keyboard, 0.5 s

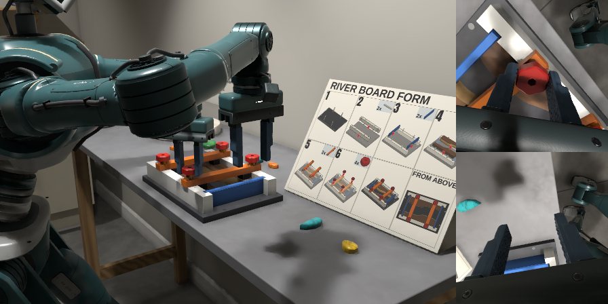R 38 273 859, 0 100 0, -84 0 -54, 51. L -96 362 1056, 0 100 0, -93 0 37, 34. Base. Camera 456, -1 29 96, 100 2 0

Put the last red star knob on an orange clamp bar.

L> f2 w1 e42 x34
